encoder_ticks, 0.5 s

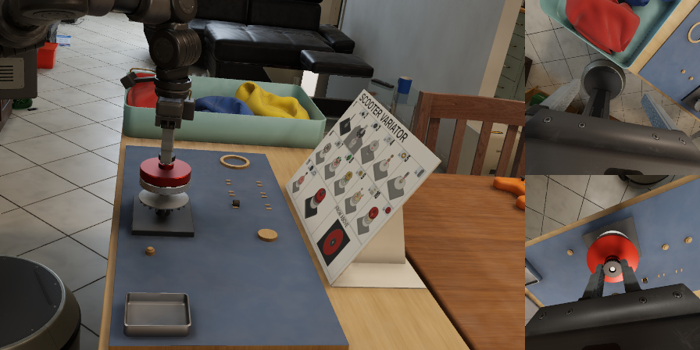R joints 18 114 -18 125 -78 19 147, 285 -563 157, -1 -1 -100, 47 88 -1, 29. L joints 150 -3 -113 102 -47 53 -156, 386 -28 325, 0 0 -100, 0 -100 0, 110. Torso joints 595. Base. Camera -191 -1580 623, 52 75 -40, 85 -52 13
2248,3340,1845,3467,1157,2261,3722,29,3757,2013,767,3213,1515,2650,277,110,595,0,0,2048

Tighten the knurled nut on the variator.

2248,3340,1845,3466,1157,2261,3722,47,3757,2013,767,3213,1515,2650,277,110,595,0,0,2048
